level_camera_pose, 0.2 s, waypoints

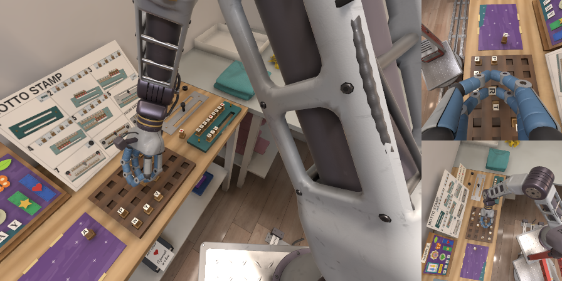R -194 483 250, -30 82 -49, -85 0 52, 0, tips 18 -6 146, 18 4 146, -18 13 146, -18 -12 146. Base. Head 2 52. Camera 578, 0 79 61, 100 0 0
R451621312470582451415500552000t500500500i500500500m500500500r500500500 B500500500 E500500

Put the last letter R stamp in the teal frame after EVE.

R461620323469582451415500553000t500514492i500477486m500476488r500524487 E501500
